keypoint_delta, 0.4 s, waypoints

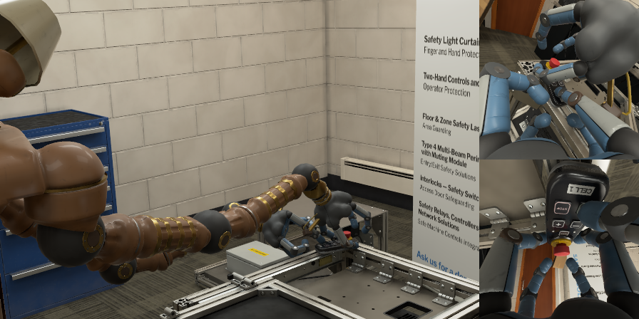R 325 727 1965, 56 76 33, 15 -49 86, 59, tips 0 -44 178, 47 3 179, 0 35 175, -35 0 175. L 214 738 1944, 93 25 -26, 18 -95 -26, 15, tips 0 1 179, 35 0 132, 0 -34 132, -34 0 132. Camera 1553, -1 23 97, 100 5 0

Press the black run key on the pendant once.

R500500500502492513498507487t500508497i487493496m500499500r501500500 L500502501499504501501495498t500499499i500500500m500500500r500501500
